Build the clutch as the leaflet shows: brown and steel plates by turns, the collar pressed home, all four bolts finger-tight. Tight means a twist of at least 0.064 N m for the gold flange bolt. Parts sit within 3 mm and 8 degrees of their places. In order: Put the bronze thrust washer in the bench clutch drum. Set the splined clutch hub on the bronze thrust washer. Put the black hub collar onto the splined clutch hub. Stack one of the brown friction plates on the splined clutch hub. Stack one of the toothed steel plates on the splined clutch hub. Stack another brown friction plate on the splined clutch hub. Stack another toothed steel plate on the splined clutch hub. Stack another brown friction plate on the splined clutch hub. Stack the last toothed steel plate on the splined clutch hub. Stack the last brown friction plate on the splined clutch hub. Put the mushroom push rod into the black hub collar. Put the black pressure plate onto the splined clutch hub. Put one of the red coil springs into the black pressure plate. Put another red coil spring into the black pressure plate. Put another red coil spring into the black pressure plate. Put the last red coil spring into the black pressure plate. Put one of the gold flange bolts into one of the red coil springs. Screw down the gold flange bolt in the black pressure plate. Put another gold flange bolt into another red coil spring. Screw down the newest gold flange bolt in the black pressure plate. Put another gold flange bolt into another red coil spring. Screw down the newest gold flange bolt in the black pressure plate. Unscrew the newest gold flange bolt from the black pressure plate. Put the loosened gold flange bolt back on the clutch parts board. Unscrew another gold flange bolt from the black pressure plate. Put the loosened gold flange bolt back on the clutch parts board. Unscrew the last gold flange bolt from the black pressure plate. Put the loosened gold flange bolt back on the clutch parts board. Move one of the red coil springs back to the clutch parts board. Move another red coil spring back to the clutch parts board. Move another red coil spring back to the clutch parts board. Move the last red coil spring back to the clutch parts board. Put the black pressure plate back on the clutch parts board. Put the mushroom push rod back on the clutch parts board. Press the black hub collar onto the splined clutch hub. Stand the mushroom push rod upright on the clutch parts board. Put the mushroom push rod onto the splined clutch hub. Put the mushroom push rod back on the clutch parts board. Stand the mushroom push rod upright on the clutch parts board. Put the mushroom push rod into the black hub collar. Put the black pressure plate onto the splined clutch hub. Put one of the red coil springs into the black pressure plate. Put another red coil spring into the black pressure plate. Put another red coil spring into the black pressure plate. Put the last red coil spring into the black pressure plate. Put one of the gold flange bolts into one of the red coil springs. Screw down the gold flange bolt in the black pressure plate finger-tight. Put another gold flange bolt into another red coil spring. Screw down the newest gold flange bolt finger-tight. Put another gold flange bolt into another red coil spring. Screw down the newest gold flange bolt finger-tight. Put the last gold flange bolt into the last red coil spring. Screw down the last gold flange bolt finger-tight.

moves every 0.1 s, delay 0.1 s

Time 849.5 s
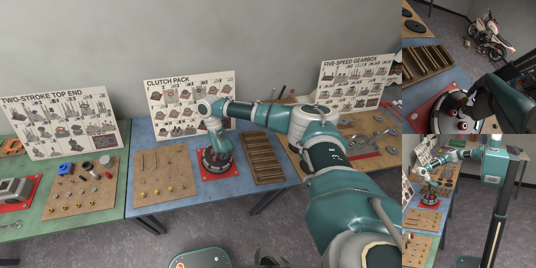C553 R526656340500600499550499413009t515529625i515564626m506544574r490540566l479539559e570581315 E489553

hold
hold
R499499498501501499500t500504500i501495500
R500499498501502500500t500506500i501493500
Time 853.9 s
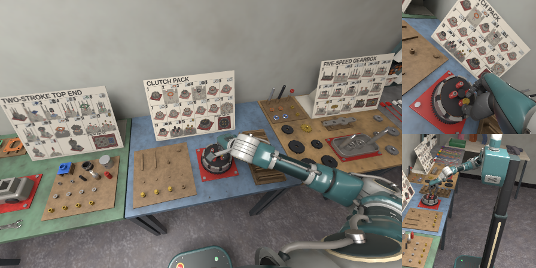C553 R526656340502600500455501589011t514529625i516564626m506544565r490542558l478541553e606594275 E489553

R500499500500459501500m500500503l500499503e509464518
R500499500500462501500m500498505l500500503e504467521
R501499501500465500500m500498504r500500502l500500502
R500500499499465500500m500500505r500500502
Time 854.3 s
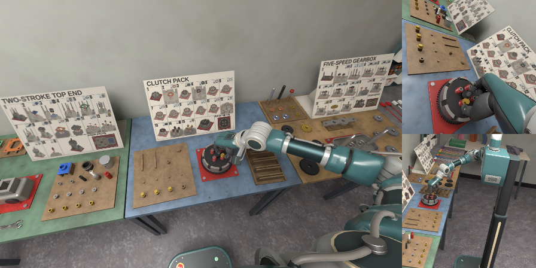C553 R526656340501600500416501555010t515529625i515564626m506544569r490541563l478540557e608584281 E489553

R499499498499462500500m500500502r500500502l501500501
R498498499499459500500m500501502l501500501
R498499500500454500500r500499501
R499500499499450500500r500499501e471508528
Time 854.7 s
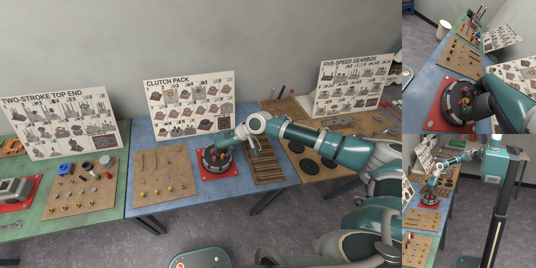C553 R526656340501600500400501494010t515529625i515564626m507543574r490541565l479540559e601585290 E489553

R499499499499447500500l500499501
R499499499500446499500t500501500
R499499498500446499500
R500499498499446499500e461494530
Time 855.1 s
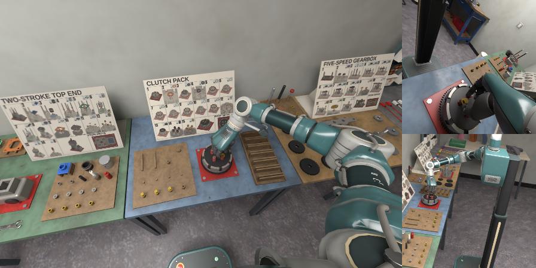C553 R526656340500600501434500425010t515529625i515564626m507543574r490540566l479539560e587587302 E489553

R500500499499446498500
R501500500500446498500
R500500499500446498500e470494517
R500500499501446498500e475485517
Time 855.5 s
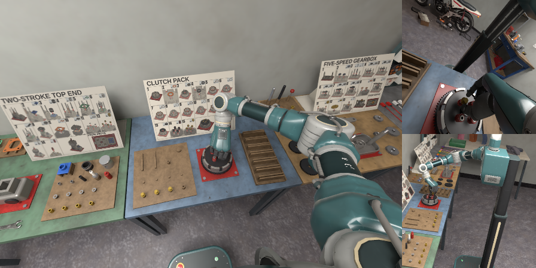C553 R526656339499600499507499400009t515530625i515564626m507543574r490540566l479539560e574584311 E489553

R500500500501461499500
R500499500500483499500
Re496497503
R500500499
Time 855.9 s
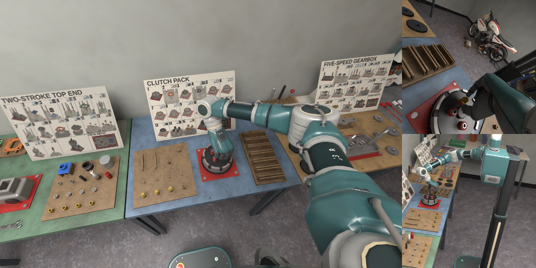C553 R526656340500600500550500414009t515530625i515564626m507543574r490540566l479539560e570580315 E489553

hold
hold
hold
R500499498500501500500t500505500i500495500
R500499498500503500500t500506500i501494500
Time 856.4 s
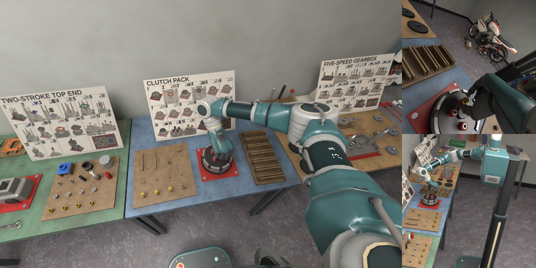C553 R526656340500600500550500413009t515530625i515564626m507543574r490540566l479539560e570580315 E489553

R500500499500505500500t500506500i501493500
R499500499500508500500i501493500
R499500499501517500500t500503499i500497499
R499500499501529500500t501507497i501493497m500500499r500500499l500501499
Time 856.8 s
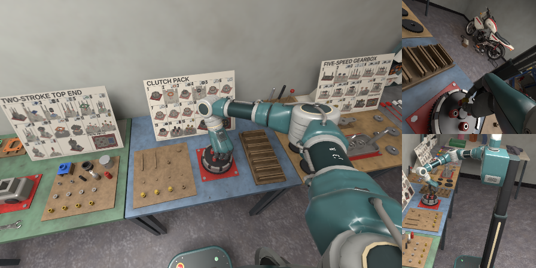C553 R526656340500600500541500409002t515534625i516558627m507543574r490540566l479539560e571581314 E489553

R499500499500542500500t502512496i502490496m500500497r500500497l501500497
R499500499500551501500t502513496i502488496l501500497e525504487
R499500499501555501500m500500497r500500497l501501497
R499500499501556500500m500500497r500500497l501501497
